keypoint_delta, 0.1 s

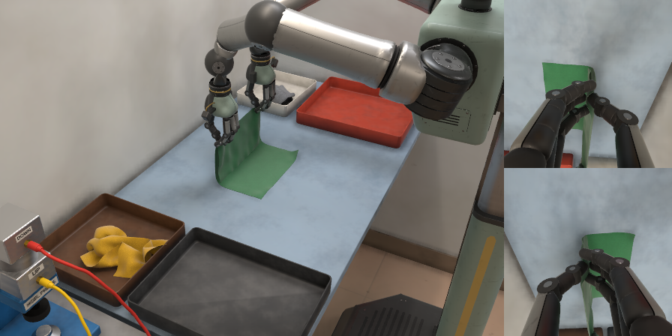R 26 779 1495, 0 100 0, 88 0 -47, 1, tips 0 -9 145, 23 -4 144, 0 9 148, -23 0 146. L -87 779 1287, 0 100 -1, -88 0 47, 0, tips 0 8 145, 23 3 145, 0 -10 147, -23 -2 146. Base. Camera 933, 0 56 83, 100 0 0

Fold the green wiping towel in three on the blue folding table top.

R494502503505500497497500501t500513494i500499500m500491497r500496498 L495502501503500500495500504t500490495i500502499m500509497r500504498 B500500500
